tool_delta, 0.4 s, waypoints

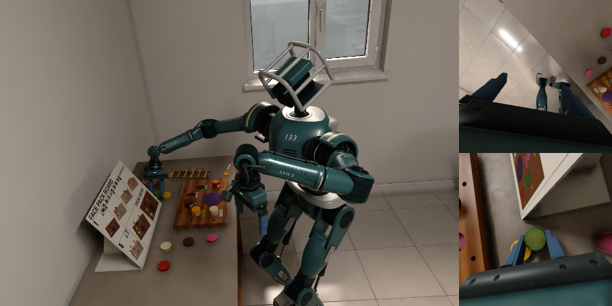R -449 984 1456, 0 88 -47, -100 0 -1, 39. L 4 666 812, 0 100 0, -52 0 86, 110. Base. Camera 1017, -4 47 88, 100 9 0

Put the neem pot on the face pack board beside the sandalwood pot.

R508500486500500500490 B500500500
